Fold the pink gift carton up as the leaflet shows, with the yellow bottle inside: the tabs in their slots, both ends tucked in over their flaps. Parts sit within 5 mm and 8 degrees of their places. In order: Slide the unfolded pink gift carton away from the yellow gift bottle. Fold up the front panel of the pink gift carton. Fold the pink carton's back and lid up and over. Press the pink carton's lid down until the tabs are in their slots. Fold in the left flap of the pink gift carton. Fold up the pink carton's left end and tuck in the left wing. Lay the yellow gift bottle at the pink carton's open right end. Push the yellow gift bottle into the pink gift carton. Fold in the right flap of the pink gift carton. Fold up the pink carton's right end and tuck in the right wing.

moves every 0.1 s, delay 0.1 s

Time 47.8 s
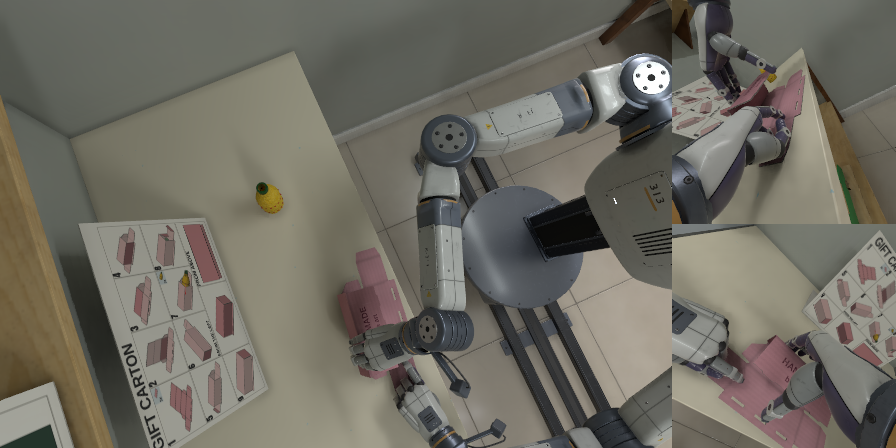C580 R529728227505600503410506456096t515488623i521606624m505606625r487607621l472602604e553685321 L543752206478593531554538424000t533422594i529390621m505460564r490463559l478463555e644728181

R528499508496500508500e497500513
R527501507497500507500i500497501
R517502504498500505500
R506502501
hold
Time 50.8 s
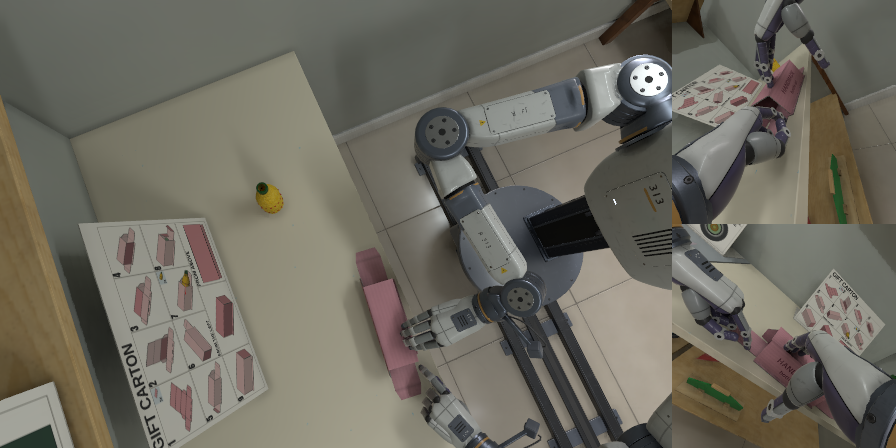C580 R554733234476596488414473458096t515488623i520601625m504607625r487607621l472604602e552691327 L557748202476594524566534433000t533422595i528395623m505460564r490463559l478463555e660727174

L506505533500490500500
Ri501494501 L497505528500492500500
Ri501494502 L496503515
Ri500493502 L499501504
Ri500492502
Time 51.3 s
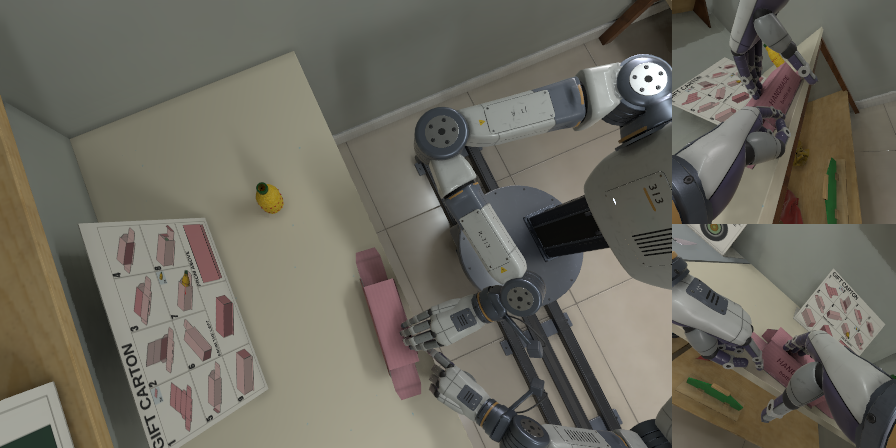C580 R554733235476596488414473458096t515488623i521601626m504606625r487607621l472604602e552691327 L560749214473594520574534442000t533422595i529390622m505460564r490463559l478463555e668731175

hold
hold
R500504500
L499501499
Ri500493501 L499502499
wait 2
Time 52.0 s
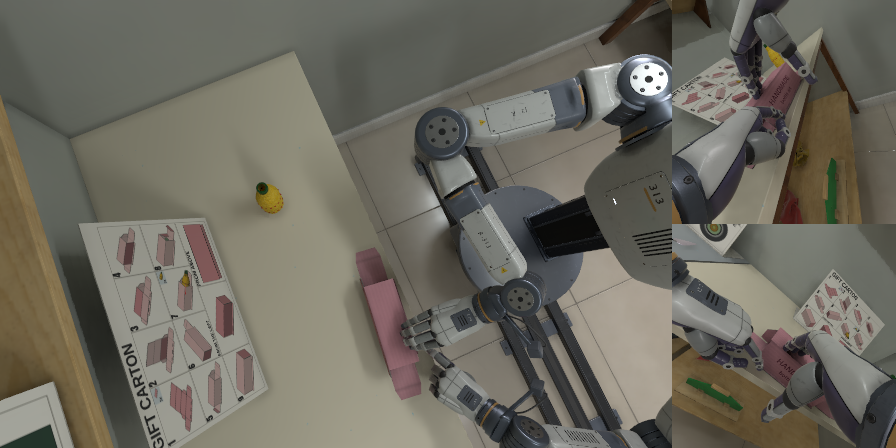C580 R554733234476596488414473458096t515488623i521599626m504606625r487607621l472604602e552691327 L560749214473594520574534442000t533422595i529390622m505460564r490463559l478463555e668731175

hold
Ri500492502 L496502499
L493503498
R500505500 L492503497
L494501497
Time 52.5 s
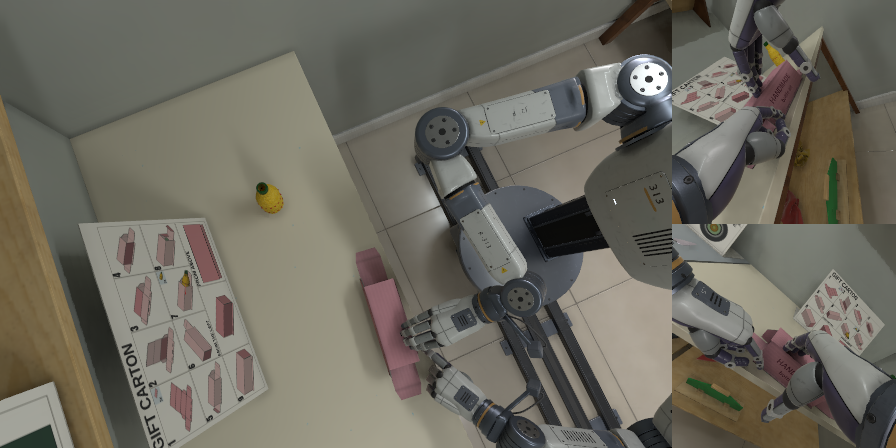C580 R554733234476596488414473458096t515488623i521599626m504606625r487607621l472604602e552691327 L558750213473594520574534442000t533422595i529390622m505460564r490463559l478463555e666731175

R500506500i499492501 L495500497
hold
L497501499
R500506500i500492502 L497501499i498499499
Li498498499
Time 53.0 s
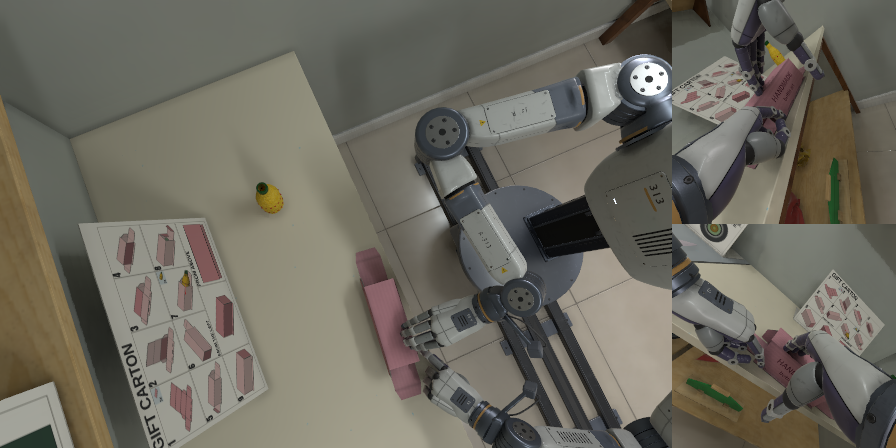C580 R554733234475596488414473458096t515488623i520599626m504606625r487607621l472604602e552691327 L557750213473594521574534441000t533422595i531392622m505460564r490463559l478463555e665731176

Li497498499
R499507501 Li497497499
Ri501491502 L497501498
Li496497499
Rm501500500 Li496497499
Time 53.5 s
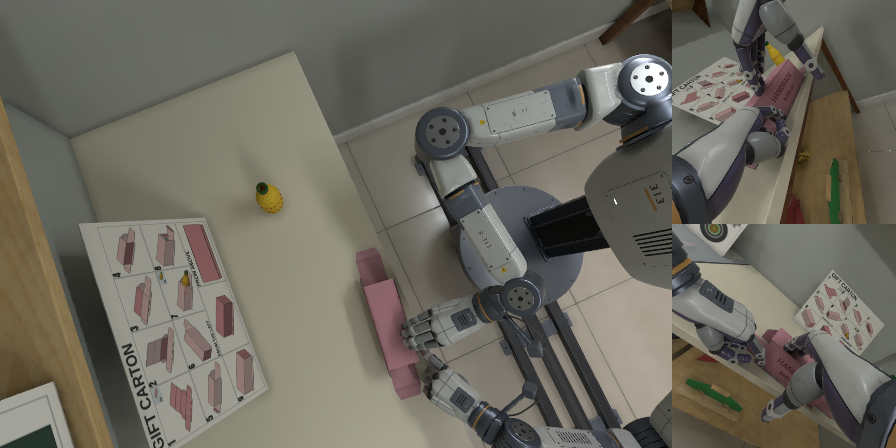C580 R554733234475596488414472458096t515488623i521601626m504606625r487607621l472604602e552691327 L556750212473594521573534441000t533422595i530391621m505460564r490463559l478463555e664731176

R500506500
L497501499i495496499
hold
hold
L498501499
hold
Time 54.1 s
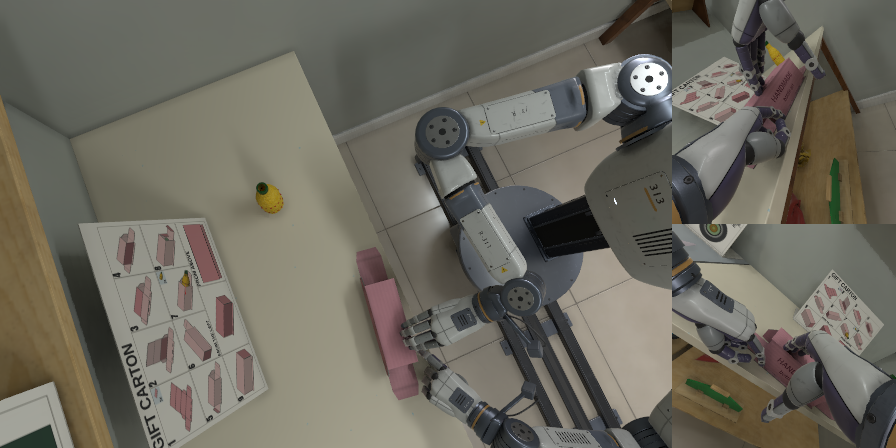C580 R554733234475596488414472458096t515488623i521601626m504606625r487607621l472604602e552691327 L556750212473594520573534441000t533422595i528391622m505460564r490463559l478463555e664731176

hold
R500505500
R500503500m499500500
R500502500
R500501500
Ri500492501 L498500499
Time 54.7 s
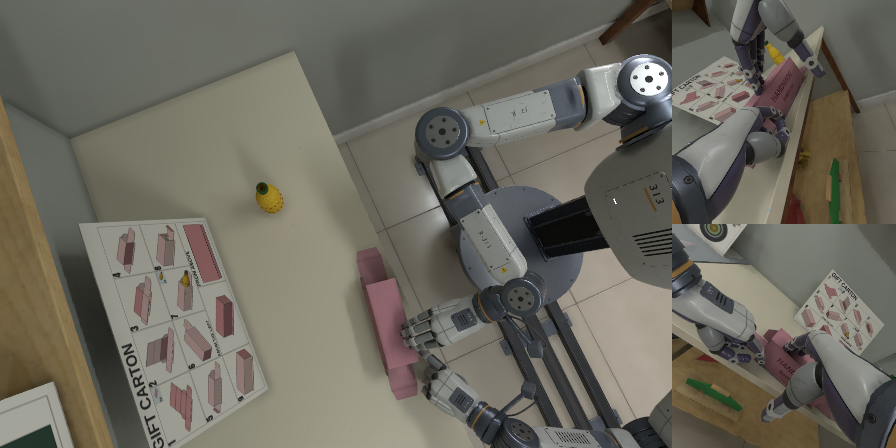C580 R554733234475596488414473458096t515488623i521599626m504606625r487607621l472604602e552691327 L556751212473594520573534441000t533422595i528390621m505460564r490463559l478463555e664731176

Rm501500500 L498500499
Ri500495501 L498500499i499497499
R499503500 L498500499i499498499
Ri499495501 L498500499
Ri499495501 L498500499i499498499
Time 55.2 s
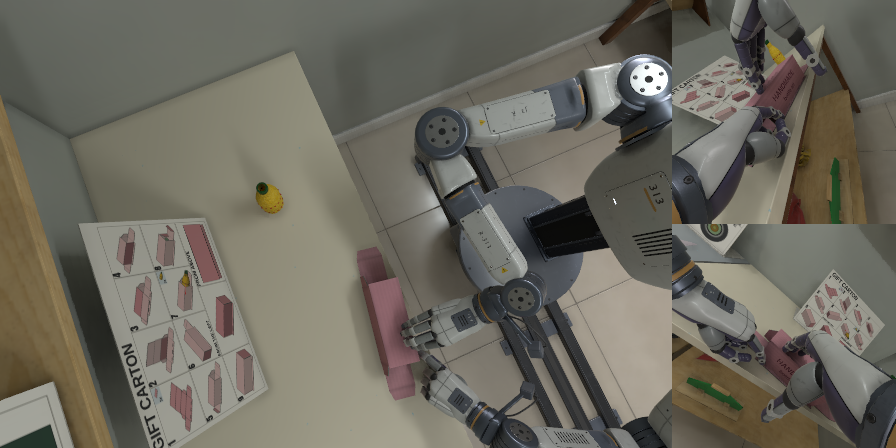C580 R554732234476596489414473457096t515488623i521597626m504606625r487607621l472604602e552691327 L556751212473594520574534441000t533422595i528389621m505460564r490463559l478463555e664731176

Li499498499
hold
Li500499499
Ri500496501
L499501500
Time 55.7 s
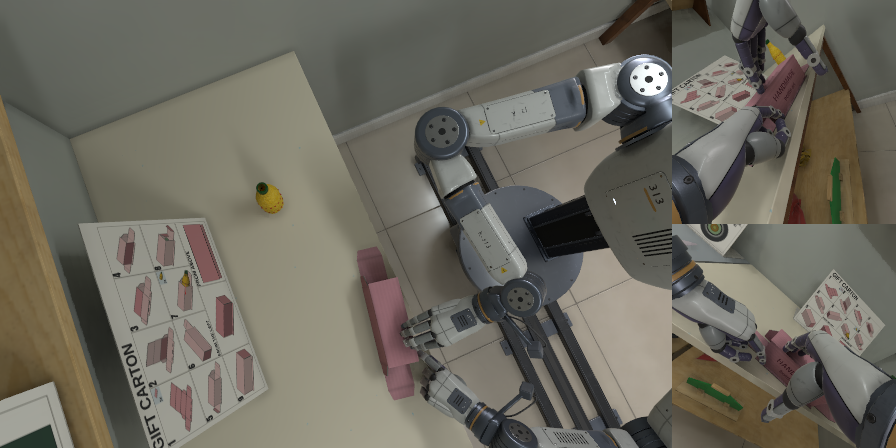C580 R554732234476596489414473457096t515488623i521598626m504606625r487607621l472604602e552691327 L555750212473594520574534441000t533422595i528389621m505460564r490463559l478463555e663731176

Li499500500
R500501500 L499500500
Ri500496501
R498500500i500497500 L499499500i500501501
R497500500
